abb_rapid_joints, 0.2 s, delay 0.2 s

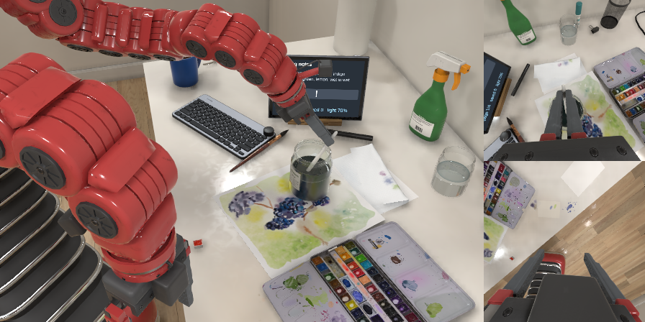R joints 24 25 -18 10 -10 -39 7, 694 -161 1008, 0 0 -100, 0 -100 0, 80. L joints -13 8 27 21 29 -28 -139, 675 380 898, 46 34 -82, 61 -79 1, 6. Torso joints 753. Camera 931 -345 1528, -40 62 -68, 85 52 -2
T_ROB_R: MoveAbsJ [24.4,25.1,-18.4,10.2,-9.9,-39.5,6.8], vmax, fine, tool0;
T_ROB_R: g_MoveTo 80.0;
T_ROB_L: MoveAbsJ [-12.6,8.2,27.4,20.7,29.3,-27.9,-138.5], vmax, fine, tool0;
T_ROB_L: g_MoveTo 5.7;
Set_torso [752.7];

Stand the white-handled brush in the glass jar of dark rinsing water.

T_ROB_L: MoveAbsJ [-12.5,8.1,27.4,20.8,29.3,-27.8,-138.4], vmax, fine, tool0;
T_ROB_L: g_MoveTo 33.7;
